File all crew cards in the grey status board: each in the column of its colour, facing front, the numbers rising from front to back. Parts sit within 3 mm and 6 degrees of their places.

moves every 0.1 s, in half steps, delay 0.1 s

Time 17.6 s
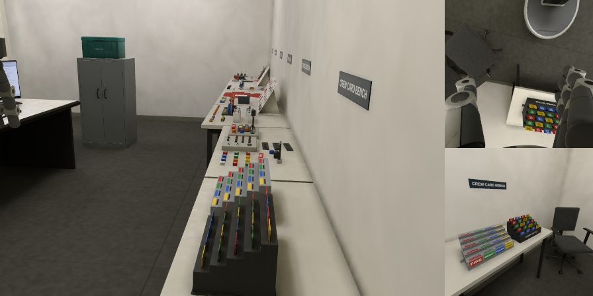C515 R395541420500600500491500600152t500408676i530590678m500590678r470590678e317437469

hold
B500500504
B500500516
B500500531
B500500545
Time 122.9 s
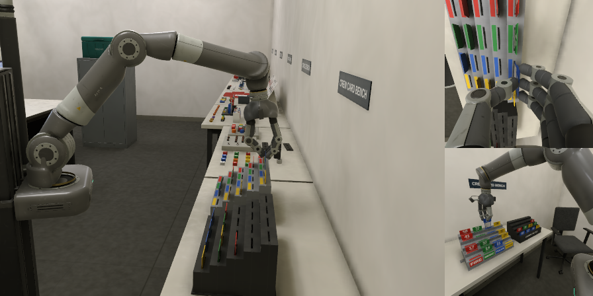C515 R541592573517598499598483492000t500488675i530509677m500509677r470509677e434509553

R497530500499500484500
R497530500498500477500
R494528500496500473500
R494526500498500472500
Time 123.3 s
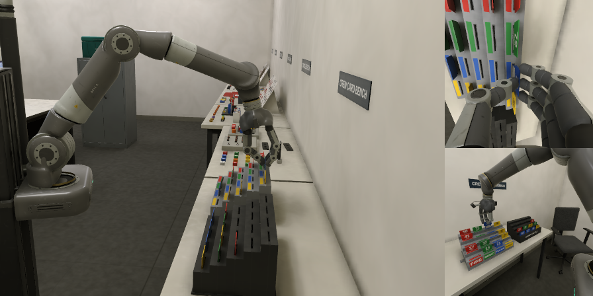C515 R541599573532595497594468493000t500488675i530509677m500509677r470509677e427504554

R497524500498500474500
R497518500499500482500m500496498r500494497
R499508501500500489500
R499502499
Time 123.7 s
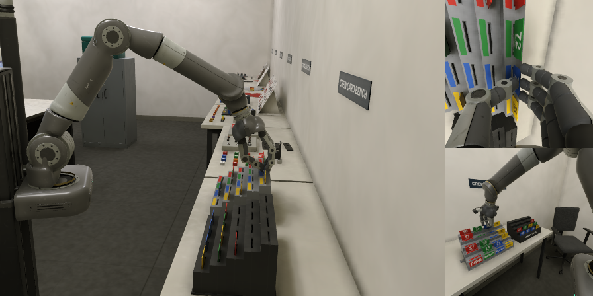C515 R540602573545589497589455493000t500488675i530509678m500510678r470509678e421501554

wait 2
R500500500t500506498i500496498m500496499r500495498
R500498500t500502499i500498499m500499499r500498499
Rt500499500i500501500m500501500r500501500
R500496500t500498500i500502500m500502500r500502500
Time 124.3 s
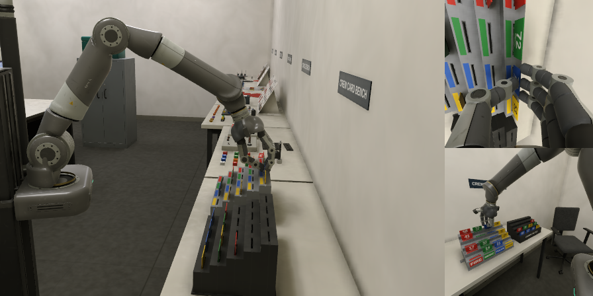C515 R540602573545589497589455493000t500488675i530510678m500511678r470510678e421501554

R500488500t500497500i500503500m500503500r500503500
R500478497t500496500i500504500m500504500r500504500
R498468486i500503500r500503500
R492464469i500503500m500503500r500503500
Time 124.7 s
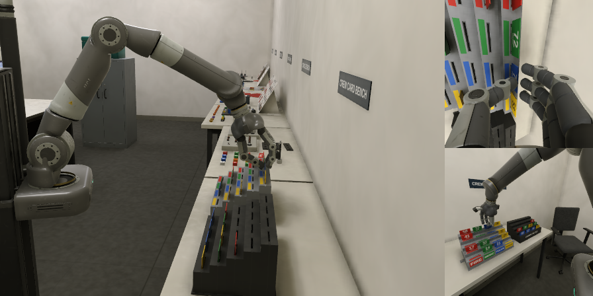C515 R540598572546589496589454493007t500484675i530514678m500514678r470514678e419500553

R485474437t500498501i500502500
R480486415
R477496400t500498501i500501500m500501500r500501500
R474500397
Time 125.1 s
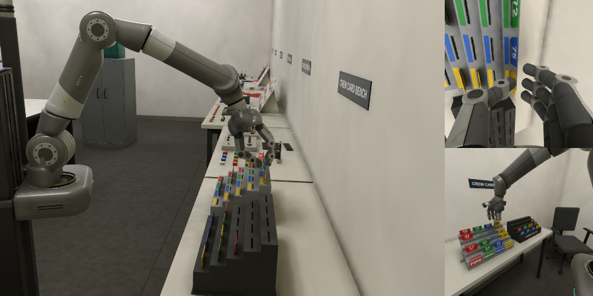C515 R536594555546589496589454493010t500482676i530516678m500516678r470516678e413496547

R474504397
R473506396
R476506396
R474508397
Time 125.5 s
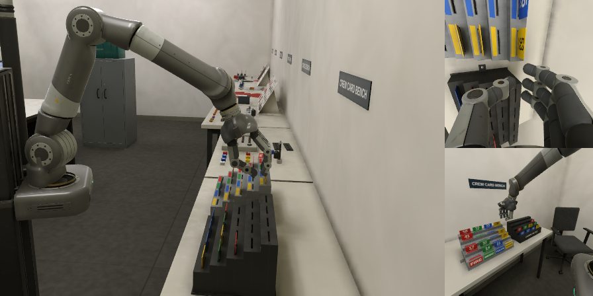C515 R530595532546589497589454493011t500482676i530516678m500516678r470516678e408494540

R474508397
R474506397
R476504396
R474506397
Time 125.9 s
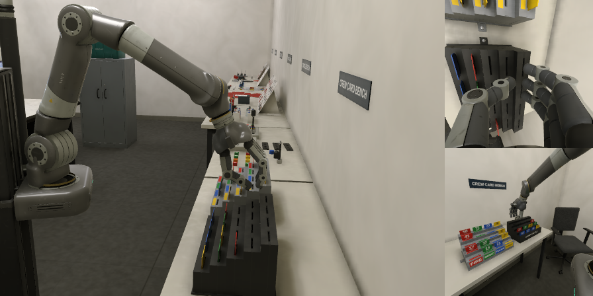C515 R525597509546589497589454493011t500482676i530516678m500516678r470516678e406494534

R474508397
R474506397
R474506397
R474508397e503510456
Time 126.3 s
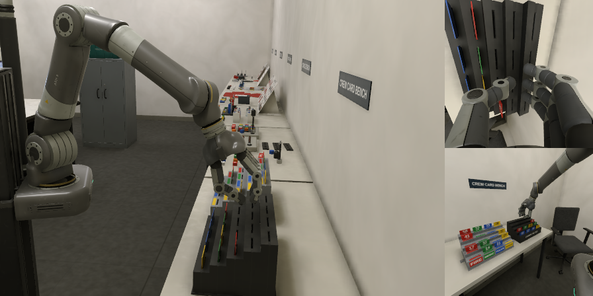C515 R519598486546589497589454493011t500482676i530516678m500516678r470516678e406495527

R474512397
R476516402
R481524422
R487532443
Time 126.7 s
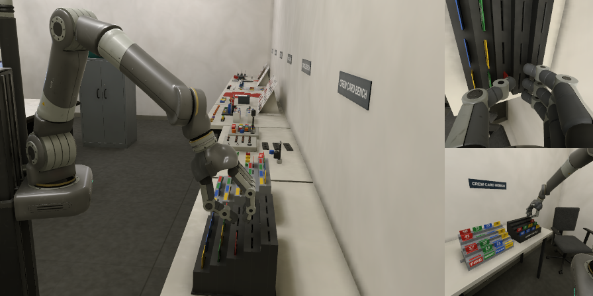C515 R514602465545589497589455493011t500482676i530516678m500516678r470516678e408498517

R492538469
R497540491
R500536500
R499528501
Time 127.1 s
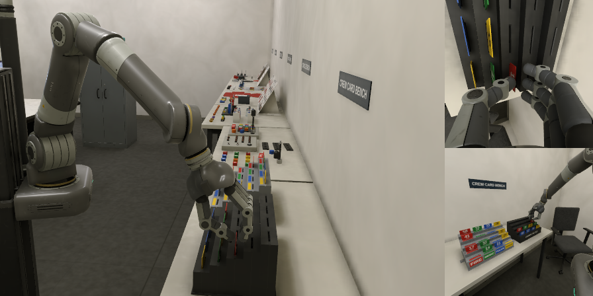C515 R513610461545589497589454493011t500482676i530516678m500516678r470516678e410501512

R499514501
hold
R500500500
hold
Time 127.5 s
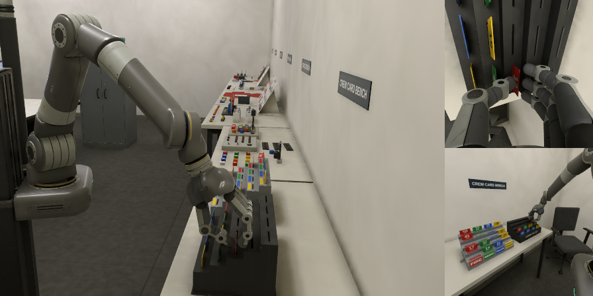C515 R513612461545589496589454493011t500482676i530516678m500516678r470516678e411501512

Rt500504500i500496500m500496500r500496500
R500500500t500505500i500495500m500495500
R500502500t500505500i500495500r500496500
Rt500505500i500495500m500495500r500495500
Rt500502500i500495500m500495500
